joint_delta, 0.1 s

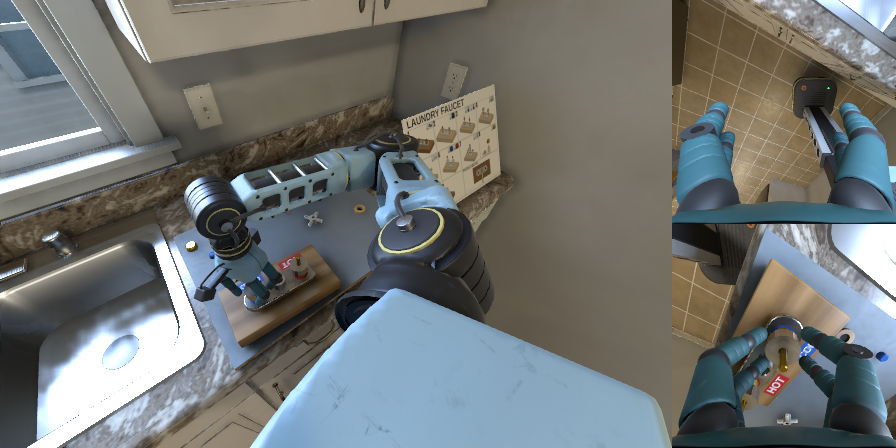R joints 55 68 -61 133 -101 96 -123, 353 -227 98, 0 0 -100, 100 8 0, 34, tips 19 -25 131, 19 25 131, -19 25 131, -19 -25 131. L joints 4 120 21 117 -52 97 -56, 350 321 329, 0 0 -100, 0 -100 0, 112, tips 19 66 131, 19 -66 131, -19 -66 131, -19 66 131. Torso joints 778. Base. Head -63 47. Camera 89 -71 563, 31 -61 -73, -89 -45 0

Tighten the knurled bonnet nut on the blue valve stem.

R508502493500503497206493t500504499i500495499m500495499r500505499 B500500500
